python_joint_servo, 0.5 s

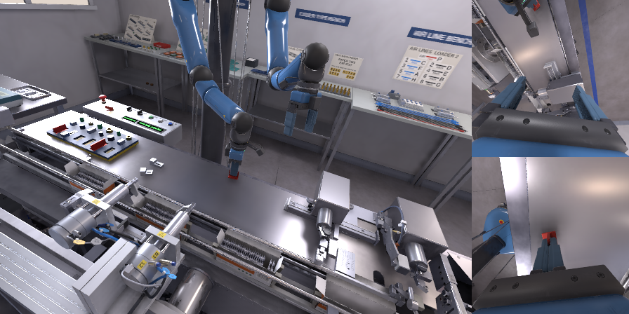R joints -23 31 55 0 -87 134, 573 -11 938, 0 0 -100, 93 -36 0, 4. L joints -5 39 87 0 -113 28, 661 161 1185, 21 -2 -98, -38 92 -10, 94. Torso joints 845. Base. Camera 1265 -220 1523, -78 23 -58, 20 97 12
right.servo_j([-0.395, 0.544, 0.965, -0.003, -1.513, 2.336])
right.gripper.move(0.004)
left.servo_j([-0.095, 0.678, 1.511, -0.002, -1.977, 0.497])
left.gripper.move(0.094)
torso.move(0.845)
base.move(0.000, 0.000, 0.000)

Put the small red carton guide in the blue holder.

right.servo_j([-0.395, 0.527, 1.095, -0.003, -1.628, 2.336])
right.gripper.move(0.000)
left.servo_j([-0.094, 0.678, 1.510, -0.002, -1.976, 0.497])
